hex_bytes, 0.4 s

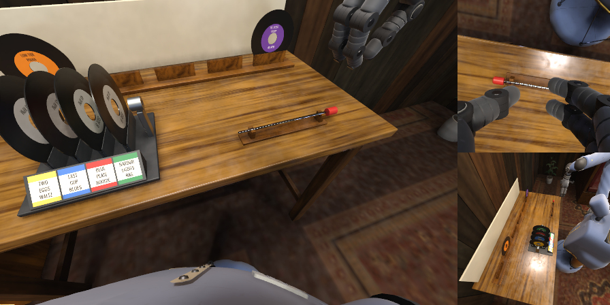R 228 116 328, -2 100 0, -91 -2 -42, 33, tips 0 -29 177, 15 27 179, -15 27 179. Base. Head 8 50. Camera 1116, 0 77 64, 100 0 0

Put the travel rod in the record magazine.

79F7108C981680E487C4F8007F280180080C80180080C801800800800800800
